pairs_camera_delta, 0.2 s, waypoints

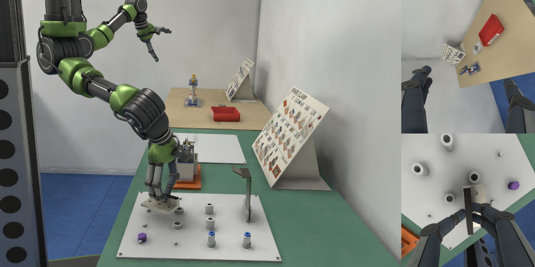R -94 155 935, -2 98 18, -56 14 -82, 5, tips 0 -10 144, 12 12 146, -12 11 147. L -186 -424 1754, 53 31 79, -35 93 -13, 126, tips 0 75 145, 12 -74 147, -12 -74 147. Base. Camera 1282, 4 -96 -28

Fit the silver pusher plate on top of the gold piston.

R: position x=+6 y=-20 z=+16 rotation rx=-2.8 ry=-20.9 rz=-11.0 grip=-5 thumb thumb_x=+0 thumb_y=+23 thumb_z=-13 index index_x=+0 index_y=-19 index_z=-9 middle middle_x=+0 middle_y=-21 middle_z=-10 | L: position x=+0 y=+0 z=+0 | base forward=+0 left=+0 turn_left=+0.0
